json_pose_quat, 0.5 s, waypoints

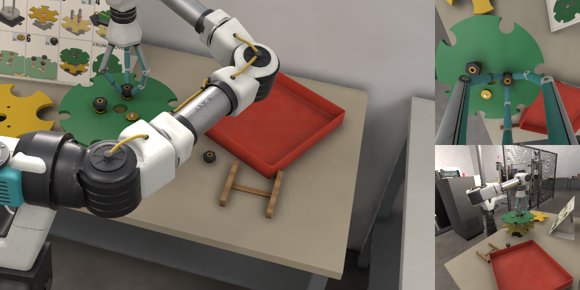R 525 -101 201, 0 0 -100, 66 -75 0, 25, tips 0 -18 198, 16 10 199, -17 10 199. Base. Camera -632 -439 1140, 73 6 -68, 14 -99 7
{"arm": {"position": [0.525, -0.101, 0.201], "rotation": [0.001, -0.935, -0.355, 0.002], "gripper": 0.025, "thumb": [0.000, -0.018, 0.198], "index": [0.016, 0.010, 0.199], "middle": [-0.017, 0.010, 0.199]}, "base": [0.000, 0.000, 0.000]}

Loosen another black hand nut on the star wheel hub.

{"arm": {"position": [0.525, -0.102, 0.201], "rotation": [0.001, -0.528, -0.849, 0.001], "gripper": 0.010, "thumb": [0.000, 0.003, 0.191], "index": [-0.011, -0.006, 0.187], "middle": [0.012, -0.006, 0.187]}}
